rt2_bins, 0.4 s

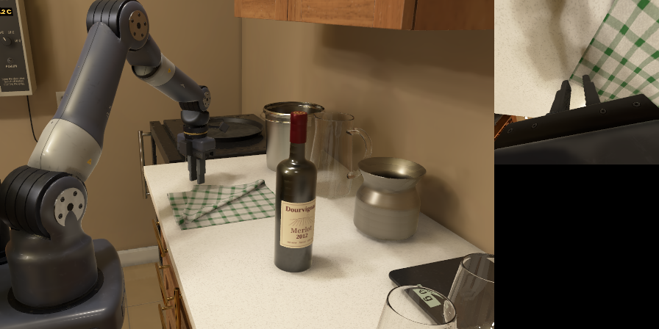R 404 375 29, -1 -1 -100, 45 -89 0, 24. Camera 171 -780 480, 29 90 -33, 95 -31 1

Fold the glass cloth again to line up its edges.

0 128 128 119 128 128 128 200
